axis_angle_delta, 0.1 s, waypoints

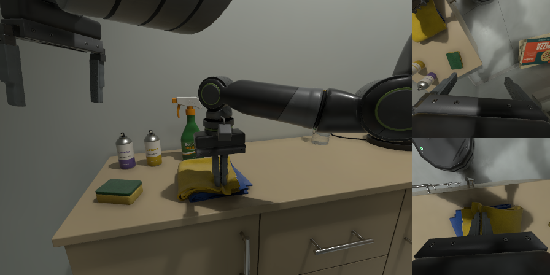R 527 -135 45, 0 0 -100, 73 69 0, 4. L 667 103 266, 10 12 -99, -21 97 9, 110. Camera 299 244 286, 55 -79 -29, -83 -56 -4

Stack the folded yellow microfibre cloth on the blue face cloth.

right position: 0.0 -0.1 0.4; rotation: 0.12 -0.32 0.94 0.3; gripper: 0.6
left position: 0.0 0.0 0.0; rotation: 0.33 0.76 -0.57 0.3
